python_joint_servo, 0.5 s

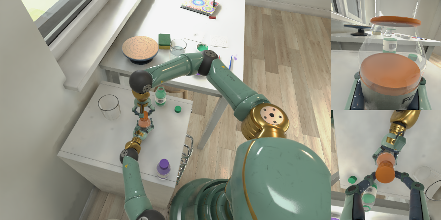R joints 99 53 -80 105 -89 98 -147, 430 -194 125, 0 0 -100, 95 31 0, 24, tips 0 -18 96, 0 16 96. L joints 71 0 -92 55 -1 39 151, 430 -224 42, -9 -100 0, -100 9 0, 8, tips 0 14 94, 0 -5 94. Torso joints 201. Camera 290 144 701, 10 -54 -83, -97 -24 4
right.servo_j([1.729, 0.933, -1.400, 1.829, -1.556, 1.711, -2.560])
right.gripper.move(0.024)
right.move_thumb(0.000, -0.018, 0.096)
right.move_index(0.000, 0.016, 0.096)
left.servo_j([1.247, -0.008, -1.606, 0.961, -0.012, 0.677, 2.638])
left.gripper.move(0.008)
left.move_thumb(0.000, 0.014, 0.094)
left.move_index(0.000, -0.005, 0.094)
torso.move(0.201)

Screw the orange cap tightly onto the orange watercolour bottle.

right.servo_j([1.736, 0.931, -1.395, 1.826, -1.549, 1.720, -2.560])
right.gripper.move(0.009)
right.move_thumb(0.000, -0.005, 0.092)
right.move_index(0.000, -0.001, 0.090)
left.servo_j([1.247, -0.007, -1.605, 0.962, -0.012, 0.676, 2.637])
left.gripper.move(0.000)
left.move_thumb(0.000, 0.007, 0.092)
left.move_index(0.000, 0.005, 0.090)
